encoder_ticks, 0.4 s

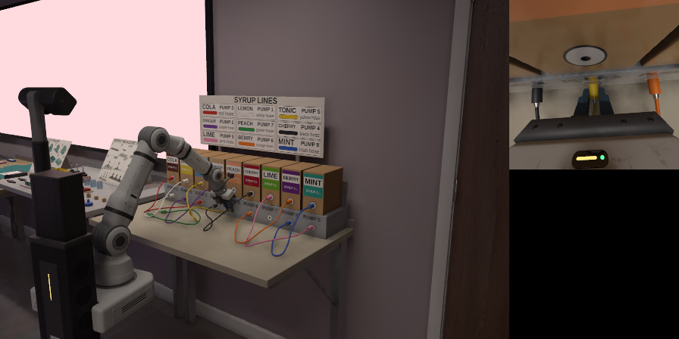R joints 13 27 100 2 21 -2, 692 -141 46, 51 -10 -85, -21 -98 0, 16. Torso joints 340. Base. Camera -1031 -1123 639, 88 43 -20, 44 -90 0
2193,2353,3191,2068,2291,2023,16,340,0,0,2048

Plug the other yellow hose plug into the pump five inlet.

2193,2365,3174,2066,2291,2025,0,340,0,0,2048
